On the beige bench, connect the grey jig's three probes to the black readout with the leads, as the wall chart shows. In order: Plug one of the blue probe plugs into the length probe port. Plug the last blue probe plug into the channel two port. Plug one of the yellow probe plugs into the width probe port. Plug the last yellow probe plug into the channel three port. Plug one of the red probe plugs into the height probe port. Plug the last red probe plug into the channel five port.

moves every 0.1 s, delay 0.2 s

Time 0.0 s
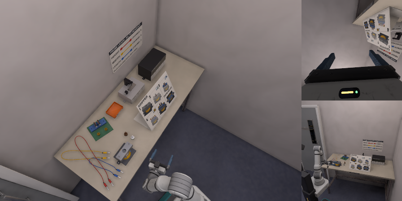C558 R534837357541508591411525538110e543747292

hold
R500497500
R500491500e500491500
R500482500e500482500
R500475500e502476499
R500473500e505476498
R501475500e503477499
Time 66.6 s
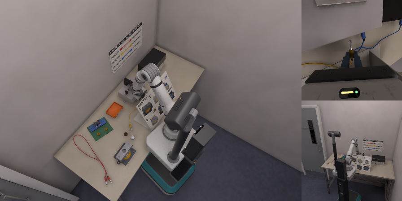C558 R497884498526590536557456569013e507745453

hold
hold
hold
hold
hold
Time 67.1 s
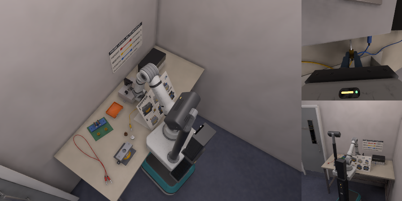C558 R496888498520590539548457576013e506746455

R499498503
R497498506
R494498507
R492499506
R490499506
R487499508
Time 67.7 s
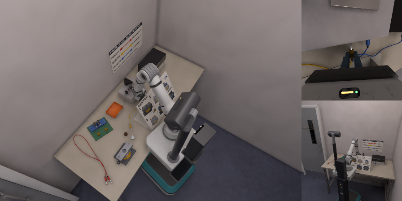C558 R494887501520590539548457576013e506747455

R487500509
R486500509
R487500509
R485500510
R489500508
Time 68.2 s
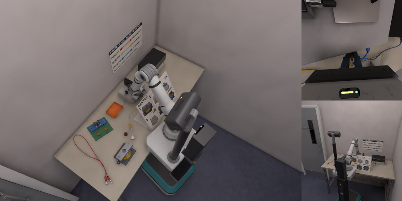C558 R489887503521590538548457576013e504748455

R493500505
hold
hold
R496499503
R499499501
R500499500
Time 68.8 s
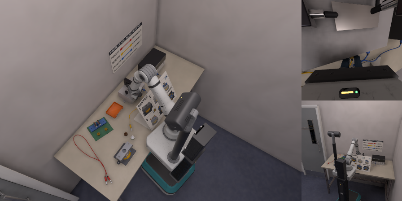C558 R488887504521590538548457576013e503749456

hold
R500499500501499501500
hold
hold
hold
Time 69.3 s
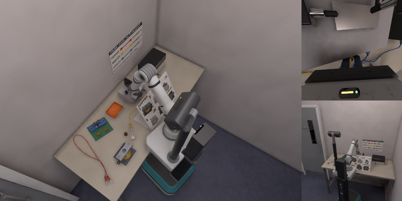C558 R488888504520590539548457576013e503749456

R500499500500500500515
R499499501500500500508
hold
hold
hold
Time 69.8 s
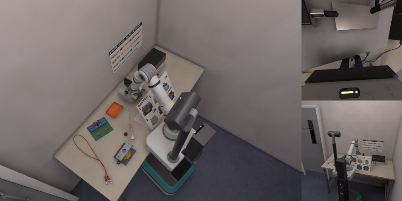C558 R487887505520590539548457576020e503749456

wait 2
R499492496
R498483493500502500505
R500473491500510500500
R504467492499520499500
R507464495498532499500
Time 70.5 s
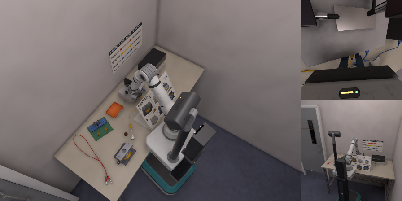C558 R487884503520590539549456576023e504747453

R508462496497538500500
R507459497497533506500
R505455497497522513500
R504454494498508519500
R499459489499495520500
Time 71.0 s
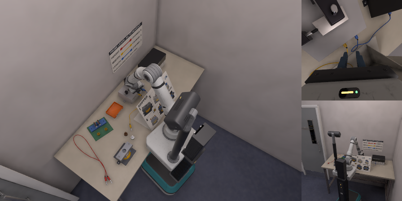C558 R490866501533592522580460544026e512738447

R491475481499480516500
R485492474498468510500
R481502469497460505500
R480504468497457504500
R480504468496458503500
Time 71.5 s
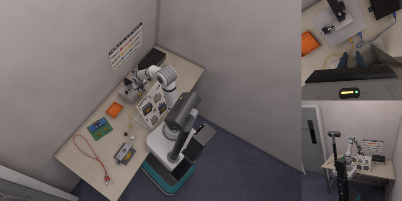C558 R488850493503598520579485559026e530726433

R481503469496460502500
R481504469495461501500
R481504469494461501500
R481506469494461501500
R480507469494460502500
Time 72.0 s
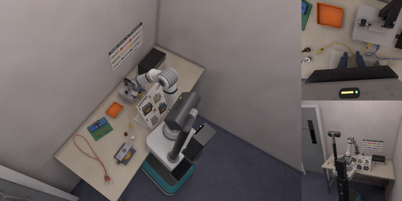C558 R478852477488599510521493598026e531725429

R482509467494459502500
R483511465494458503500
R485514463494456503500
R487517462493455503500
R491522463493454504500
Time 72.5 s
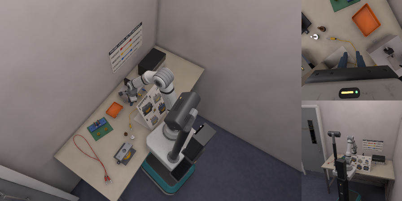C558 R469856460486598490452502588026e524727430

R496527466494454505500
R501532471495455505500
R504535474495456505500
R505533478495460504500
R505528483496466503500
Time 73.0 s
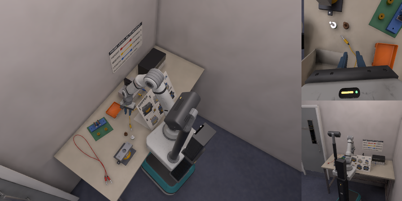C558 R465868441496596472404504526026e510733433

R505520489497475502500
R503512494498484502500
R501505497499493501500
hold
hold
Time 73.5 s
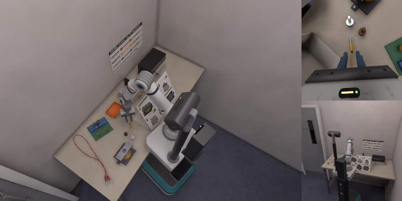C558 R468881434509594466404499472026e498742435

hold
hold
R501508499
R502517496
R503525493
R503527492
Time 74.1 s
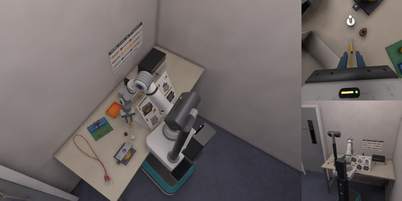C558 R468884433509594466404499472026e497742435

R503524493
R502518494
R502510497
hold
hold
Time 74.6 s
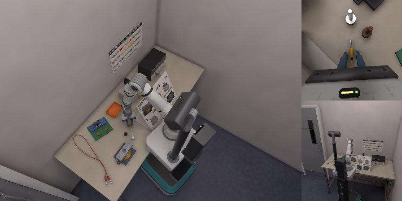C558 R469895430509594466404499472026e489750438

R500499500500500500474
hold
hold
hold
R500499500
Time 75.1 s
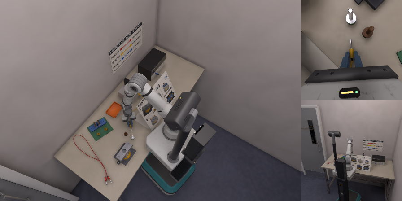C558 R470895430509594466404499472014e489751438

R500493499
R500486499
R501474500
R500467500
R500470500
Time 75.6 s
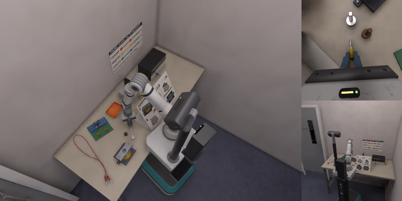C558 R470892429509594466404499472013e490749437

R500479500
R500490500
hold
hold
hold
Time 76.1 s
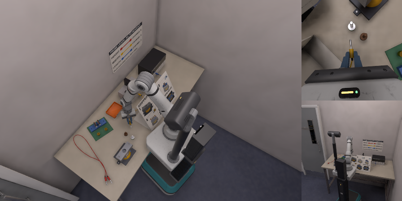C558 R470881430509594466404499472013e499740433

R496494500501502502500
R492486499503505505500
R485472497507509508500
R479461494510513512500
R473450493512517514500
R472446493513519515500
